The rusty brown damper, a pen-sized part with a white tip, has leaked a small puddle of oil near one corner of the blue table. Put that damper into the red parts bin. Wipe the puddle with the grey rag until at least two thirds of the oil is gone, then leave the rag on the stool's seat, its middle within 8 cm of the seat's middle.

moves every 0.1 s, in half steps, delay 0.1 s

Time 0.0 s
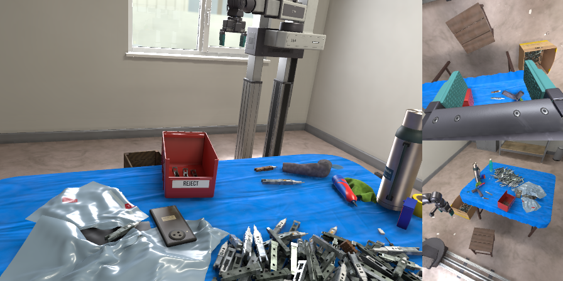C520 R529523646500600500593500536094e545475666

hold
B500499500
B500495500
B500489500
B500482500
B500476500
B500471500
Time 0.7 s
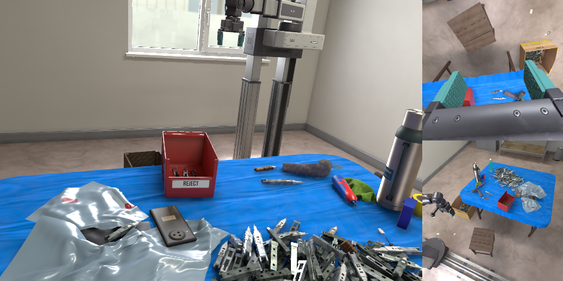C520 R526523645500600500593500536094e541475664

B500466500
B500461500
B500455500
B500451500
B499446500
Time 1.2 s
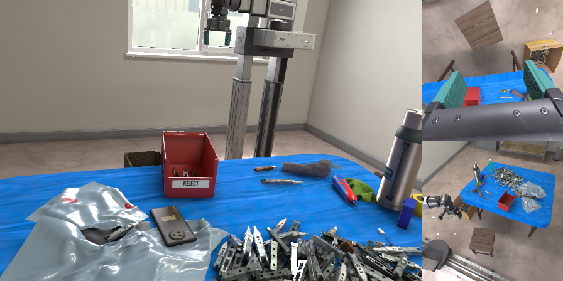C520 R508523638500600500593500536094e524475658

B499441500
B500437500
B500434501
B500432501
B500430500
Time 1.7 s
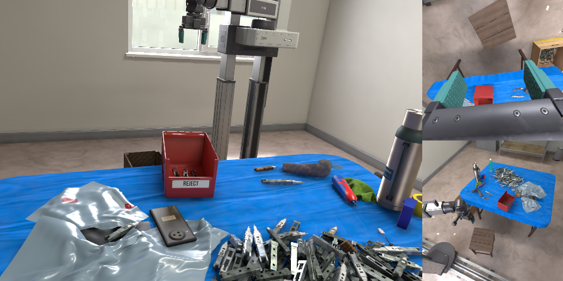C520 R480523627500600500593500536094e496475647

B500427500
B499425500
B499422500
B500422500
B500421500
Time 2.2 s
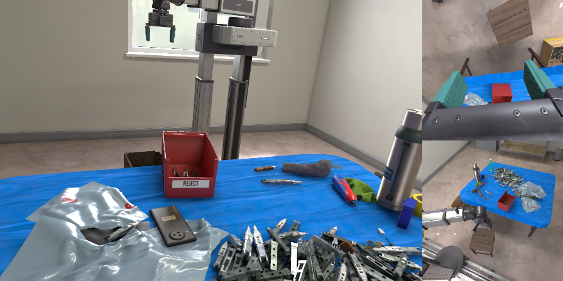C520 R445523614500600500593500536094e460475633

B500422500
B500421500
B499423501
B499424501
B500426500
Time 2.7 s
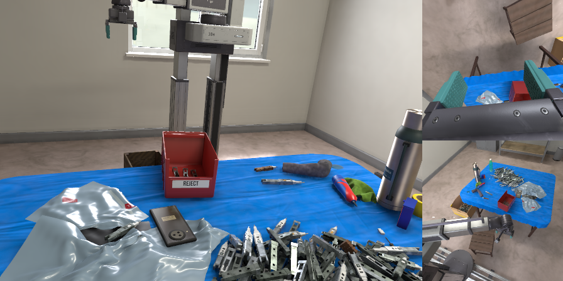C520 R407523599500600500593500536094e423475619

B500426500
B499430500
B499432500
B500436500
B500440500
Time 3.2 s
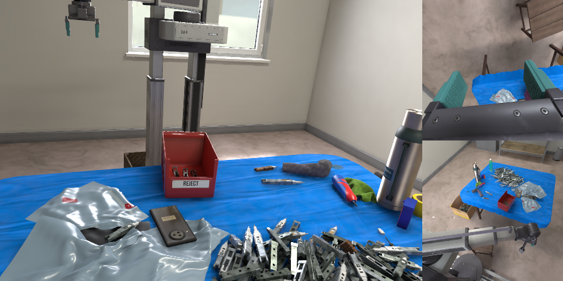C520 R373523586500600500593500536094e388475605

B500444500
B500449500
B499452500
B499458500
B500462500
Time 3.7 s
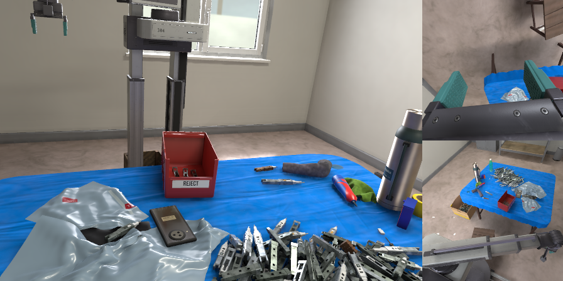C520 R346523576500600500593500536094e362475595

B500468500
B500474500
B500480500
B500485500
B500491500
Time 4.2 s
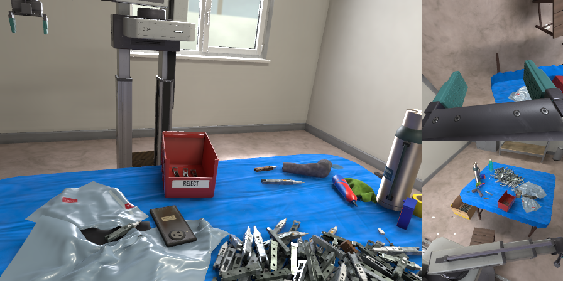C520 R332523570500600500593500536094e348475589

hold
hold
hold
hold
hold
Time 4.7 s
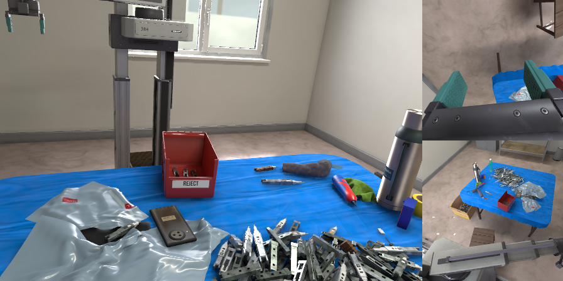C520 R330523569500600500593500536094e346475589

R520500495500504500460
R543500491500508500460
R570500482499512499460
R587500477499516499500
R603500474499518499500
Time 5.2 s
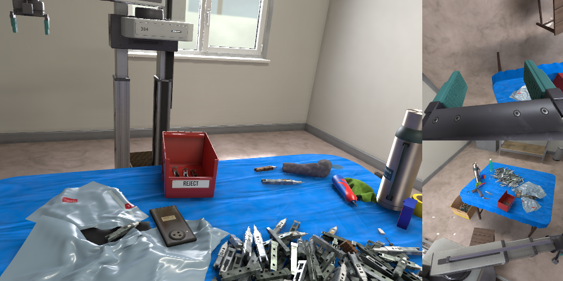C520 R337523568500600500595500532094e352475588

R610500473499520499460
R613500470499520499463
R616500470497522497500
R616500470499522496500
R616500470499522496500
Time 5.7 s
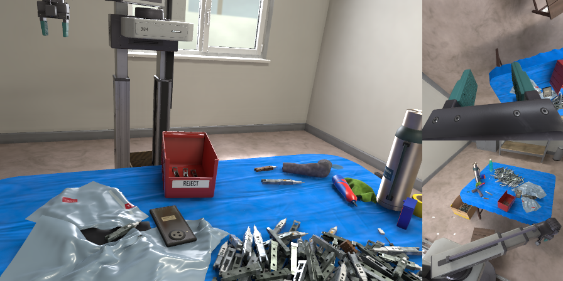C520 R363523561500600499599500516054e374475584

R613500470500520497500
R616500470499520499500
R616500470497520497500
R615500471497522497500
R613500470499522496500
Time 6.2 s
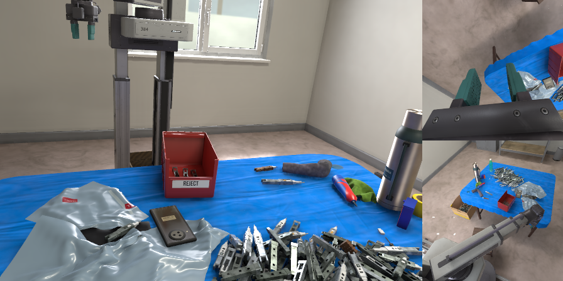C520 R391523554501600497600499498044e397475579

R616500470500522497500
R618500469499520496500
R618500469497520497500
R616500470497520497500
R613500470500522497500
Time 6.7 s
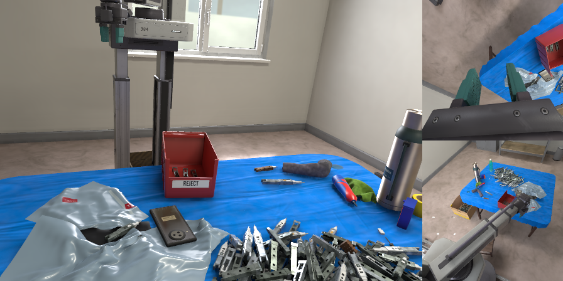C520 R419523547503600496598497480044e419475574

R618500469499522496500
R618500469499522496500
R618500469499520496500
R615500469500520497500
R615500469499520496500
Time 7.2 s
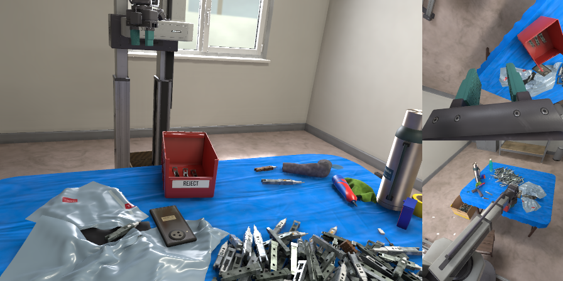C520 R447523540503600495593495463044e442475567

R616500470499522496500
R616500470499522496500
R615500469500520497500
R616500467500520497500
R616500470499520496500
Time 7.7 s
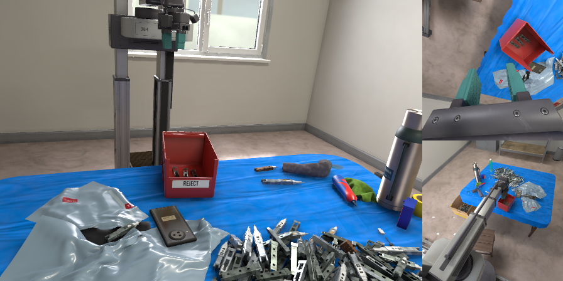C520 R475523533504600494584493447044e465475560

R616500470499522496500
R616500470499522496500
R615500469500522497500
R615500469500520497500
R615500469499520496500
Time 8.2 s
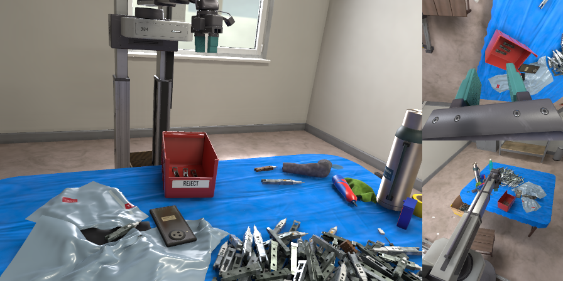C520 R503523526505600493573491433044e489475552

R616500470499520496500
R616500470499522496500
R615500471500520497500
R613500470499520496500
R615500471499520496500
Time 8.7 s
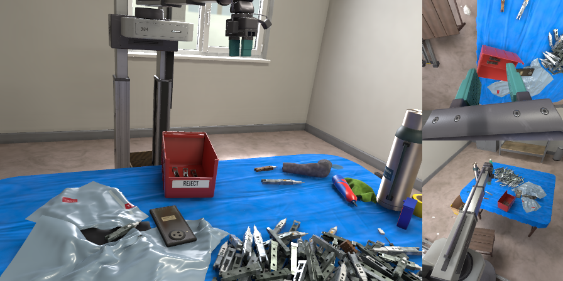C520 R531523519506599491560489421044e514475544

R607500472499520496500
R600500474500518497500
R580500478500514497500
R560500483500512497500
R533500492
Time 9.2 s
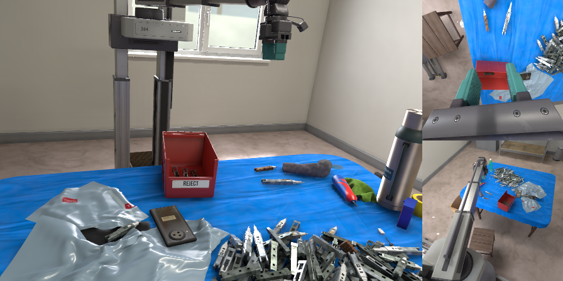C520 R556523513507599490547488412044e537475537

hold
R500500500
hold
hold
R500502500
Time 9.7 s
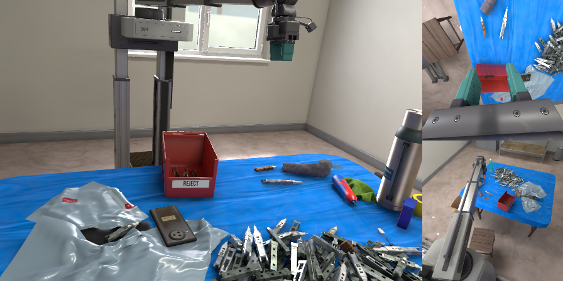C520 R560523512507599490544488411044e541475536

R500506500
R500514500e500514500
R500522500e500522500
R500532500e500532500
R500540500e500540500
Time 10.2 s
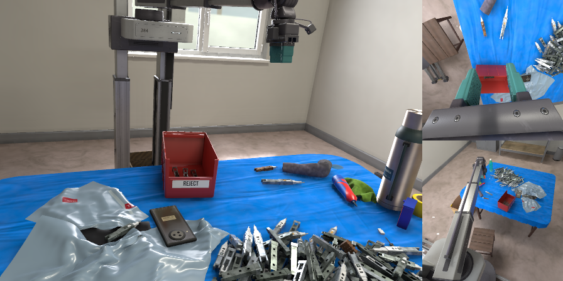C520 R560525512508599490544488411044e541477536

R500548500e500546500
R500554500e500548500
R500560500e500550497
R500564500e500550497
R500564500e500550497
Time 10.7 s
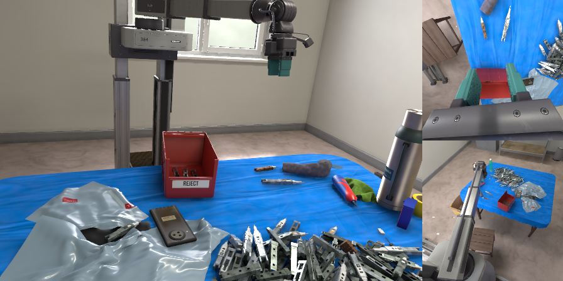C520 R560536512507599490544488411044e541488536

R500562500e500550500
R500564500e500550500
R500562500e500550500
R500562500e500550500
R500562500e500550500
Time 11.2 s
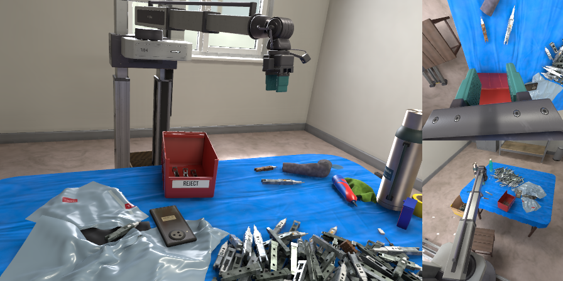C520 R560549512507599491544488411044e541500536

R500562500e500550500
R500562500e500550500
R500562500e500550500
R500562500e500550500
R500564500e500550500
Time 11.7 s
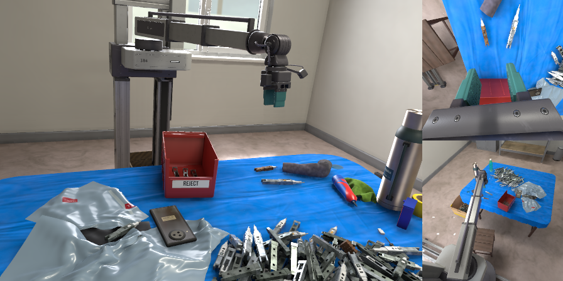C520 R560561512507599491544488411044e541513536

R500564500e500550500
R500564500e500550500
R500564500e500550500
R500564500e500550500
R500562500e500550500
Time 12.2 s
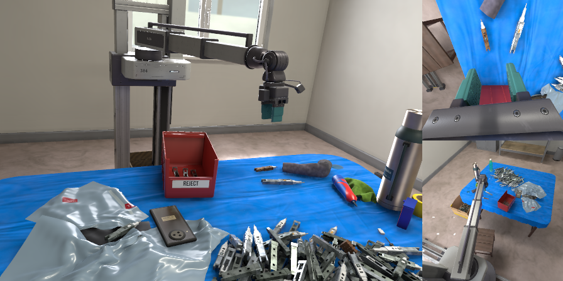C520 R560574512507599491544488411044e541525536

R500562500e500550500
R500564500e500550500
R500562500e500550500
R500562500e500550500
R500560500e500550500
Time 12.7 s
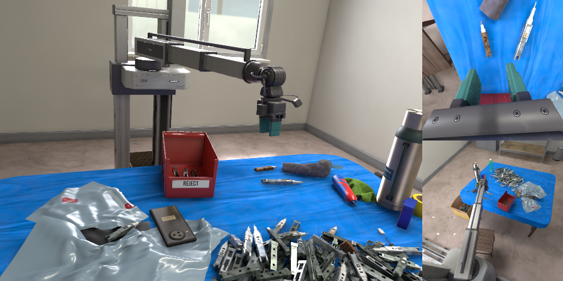C520 R560586512507599491544488411044e541538536

R500562500e500550500
R500562500e500550500
R500562500e500550500
R500562500e500550500
R500558500e500550500
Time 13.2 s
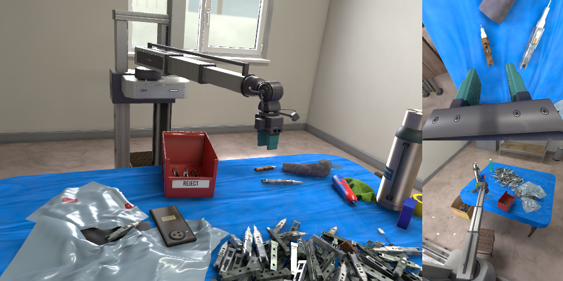C520 R560599512507599491544488411044e541550536

R500552500e499550501
R500542500e499542501
R500530500e500530500
R500518500e500518500
hold
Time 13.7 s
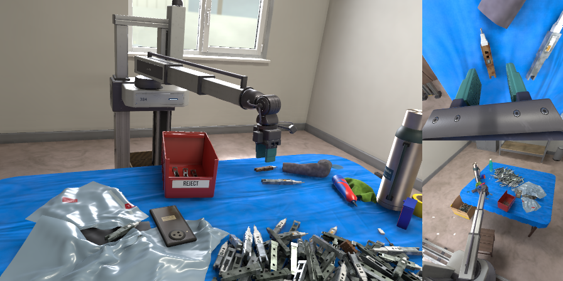C520 R560610512508599490544488411044e541561536

hold
hold
R500502500
R500512500e500512500
R500528500e500528500
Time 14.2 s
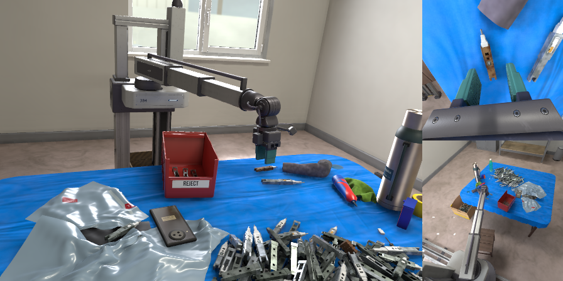C520 R560611512508599490544488411044e541562536

R500538500e500538500
R500536500e499536499
R500520500
hold
hold
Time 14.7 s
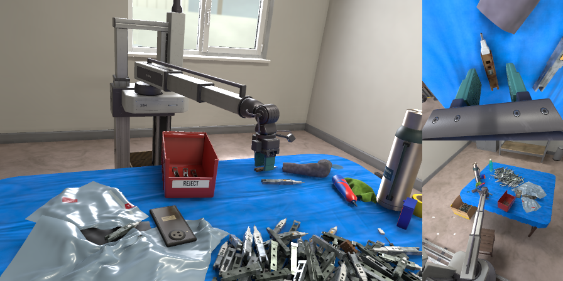C520 R560618512508599490544488411044e541569536

R500498500500500500460
R500500500500500500460
R500500500500500500460
hold
R500500500500500500460
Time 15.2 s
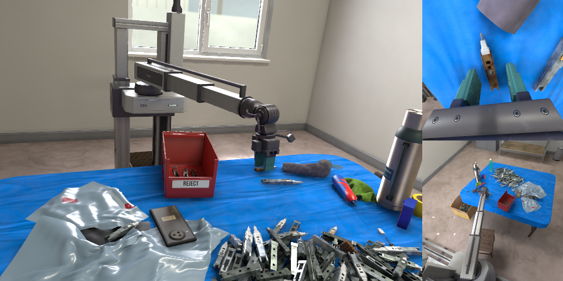C520 R560617512508599490544488411042e541569536

R500500500500500500467
hold
hold
hold
hold
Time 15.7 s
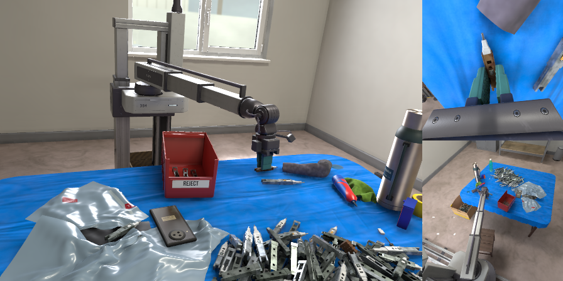C520 R560617512507599490544488411014e541569536

R500498500
R500488500e499488499
R500474500e499474499
R500458500e499460499
R500446500e499452501
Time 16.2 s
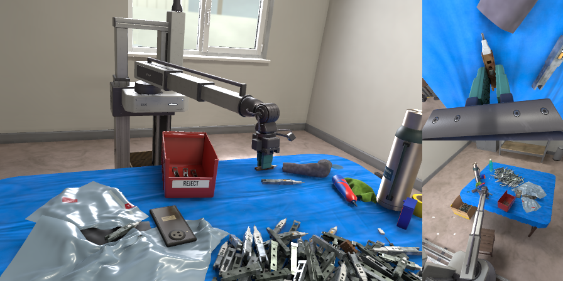C520 R560615512508599490544488411014e541567536

R500434500e499450501
R500436500e499450501
R500438500e499450501
R500438500e499450499
R500438500e500450500
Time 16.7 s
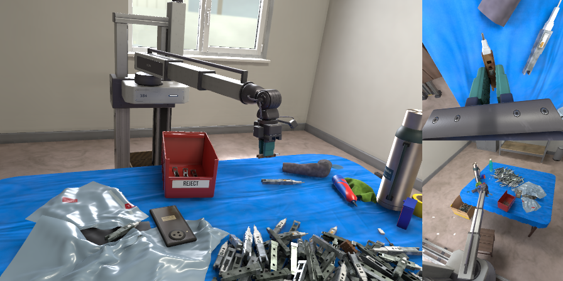C520 R560603512508599490544487411014e541555536

R500438500e500450500
R500438500e500450500
R500438500e500450500
R500440500e499450499
R500446500e500450497
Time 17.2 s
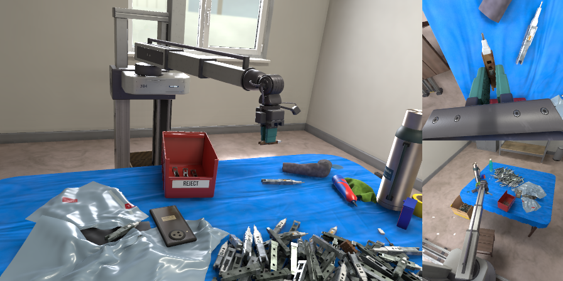C520 R560591512508599490544487411014e541542536

R500460500e500460497
R500478500
hold
hold
R482502489499490501500
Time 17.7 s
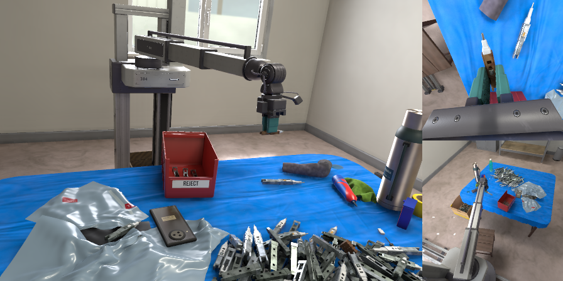C520 R560583512507599490544488411014e541534536

R463500477497480503500
R438500462497466503500
R424500453496458504500
R409500445494450505500
R402500440493446507500
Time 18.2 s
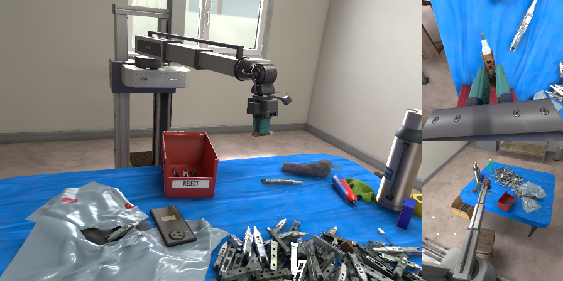C520 R550583505508599490561487422014e532535531

R397498437492444510500
R397498437492444510500
R397500437492444510500
R400500437492444510500
R400500437492444510500
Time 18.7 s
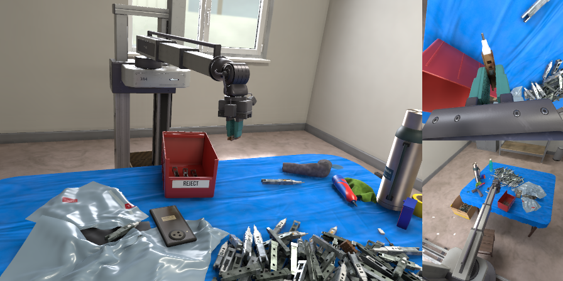C520 R525583490507599487590488459014e510534519

R400498437492444510500
R402498440494446508500
R410498446494452508500
R428500457495460507500
R446500468495470507500
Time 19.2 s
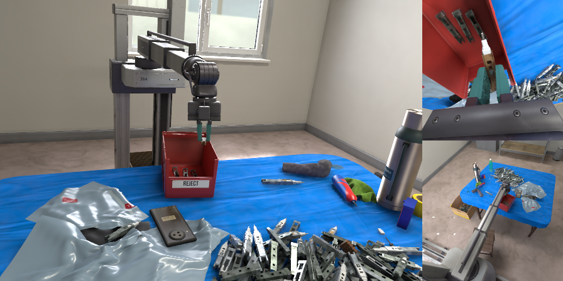C520 R502583476507599484600494504014e490534507

R471500480498484504500
R488500492
hold
hold
hold
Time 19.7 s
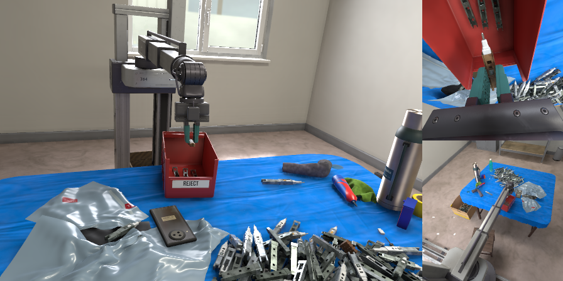C520 R495583471506599484598497518014e484534503

hold
hold
R501500501
hold
hold
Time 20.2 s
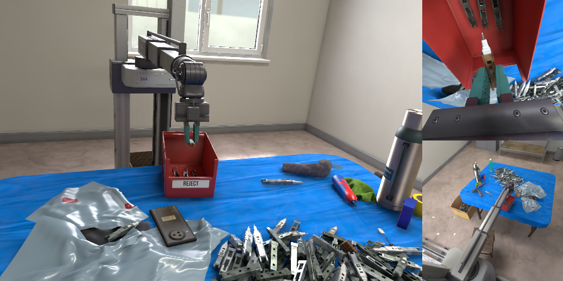C520 R495583471506599484598497517014e484534503

hold
hold
R500508500e500508500
R500522500e500522500
R501538499e500538500
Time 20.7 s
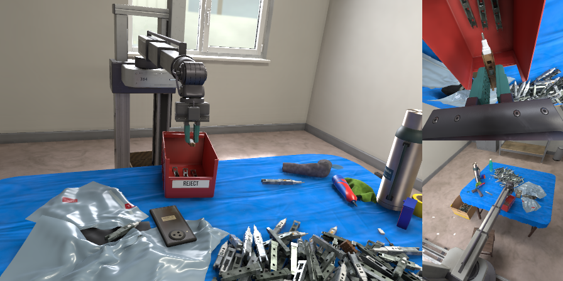C520 R495583471506599484598497517014e484535503

R501552499e501546499
R500562500e503550497
R500562500e501550499
R500562500e500550500
R500562500e500550500
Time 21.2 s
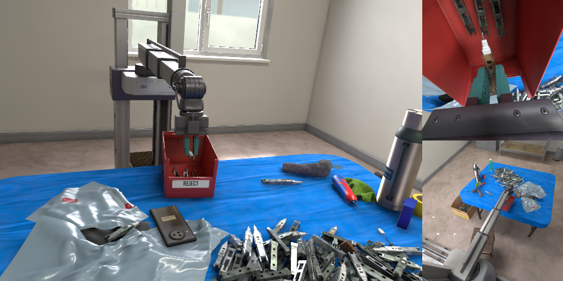C520 R495594471506599484598497517014e484546502

R500562500e500550500
R500562500e500550500
R500562500e500550500
R500558500e499550501
R500550500e498550504
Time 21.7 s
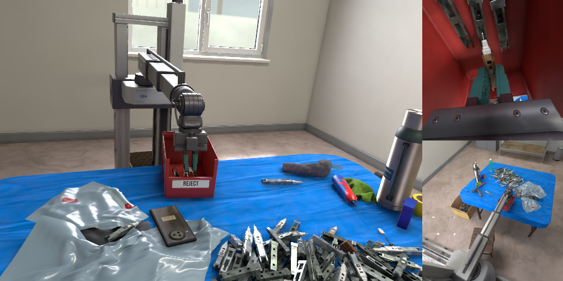C520 R495606471506599484598497517014e484558502

R500534500e500534503
hold
hold
hold
hold
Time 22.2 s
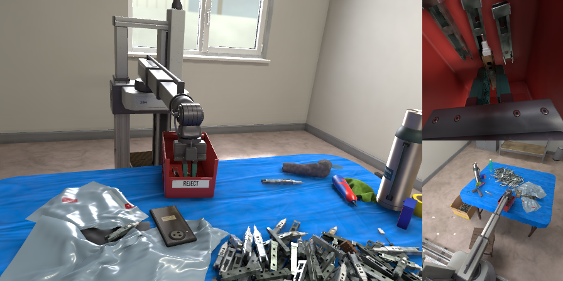C520 R495613471506599485598497517014e484565502

R501502499500500500500
hold
hold
hold
R501500499499500499514
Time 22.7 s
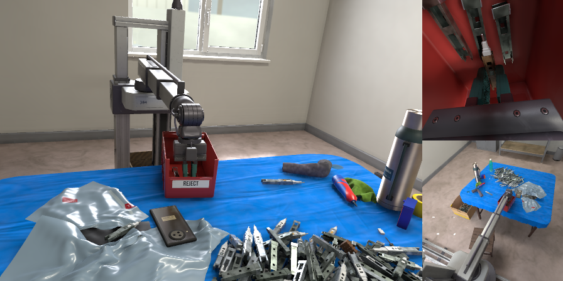C520 R495613471505599486598497517014e484565502

hold
hold
R499500499497500500500
hold
hold
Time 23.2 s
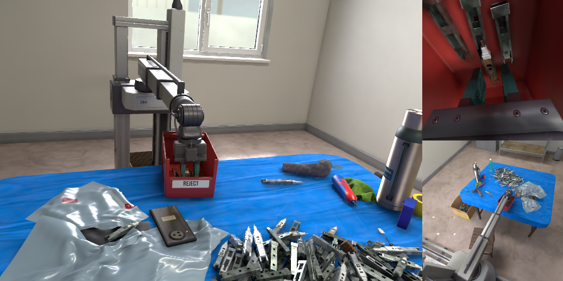C520 R495613471506599486598497517028e484565502

hold
hold
hold
R500500500497500500500
hold
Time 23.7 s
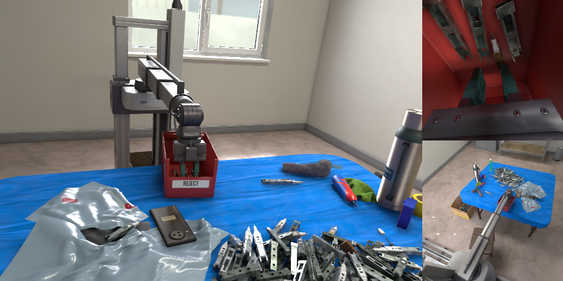C520 R495613471506599485598497517028e484565502

R500500500
hold
hold
hold
R500496500
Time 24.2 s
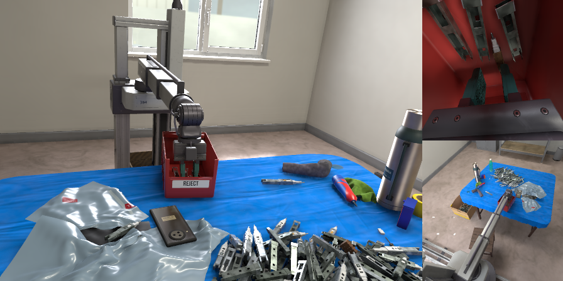C520 R495613471506599484598497517028e484565503

R500484500e500484500
R500468500e500468500
R500450500e499456501
R500438500e498450504
R500436500e498450504
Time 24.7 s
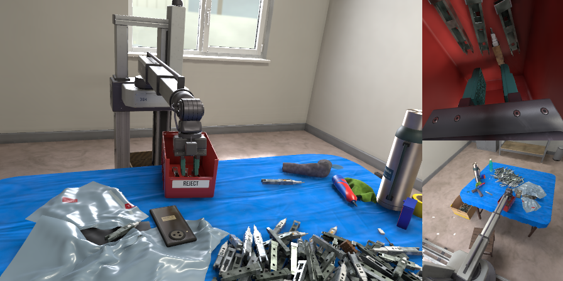C520 R495608471506598484598497517028e484560503

R500436500e500450503
R500436500e499450501
R500438500e500450500
R500438500e500450500
R499438499e500450500
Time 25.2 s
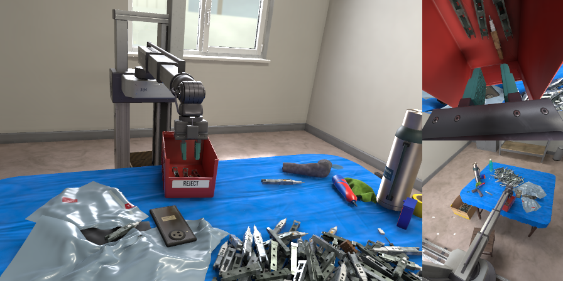C520 R495595471506598483598497518028e484547503

R500444500e501450499
R500456500e500456497
hold
hold
hold
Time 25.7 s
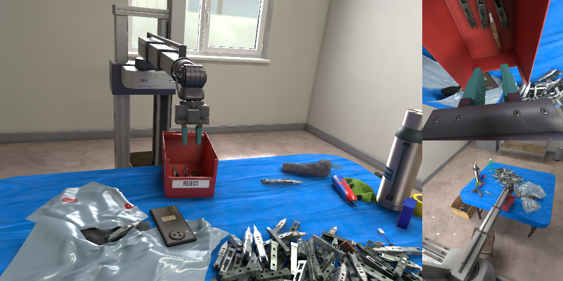C520 R495584471506599484598497517028e484536503

hold
hold
hold
B500504500
B500512500
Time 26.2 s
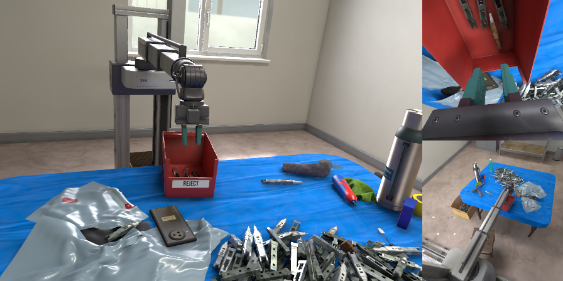C520 R495584471506599484598497517028e484536503

B500522500
B500531500
B500540500
B501548500
B501555500
